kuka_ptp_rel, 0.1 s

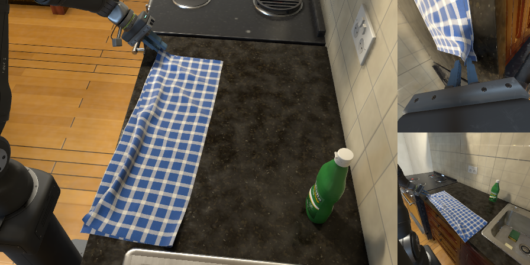R joints 18 43 84 -59 57 22, 550 -338 29, -5 -74 -67, 5 67 -74, 15. Camera -416 -554 790, 63 6 -77, 10 -100 1

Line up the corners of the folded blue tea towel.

PTP_REL {A1 -1.11, A2 -0.66, A3 0.19, A4 0.63, A5 1.14, A6 -0.10}
GRIP(17.8)
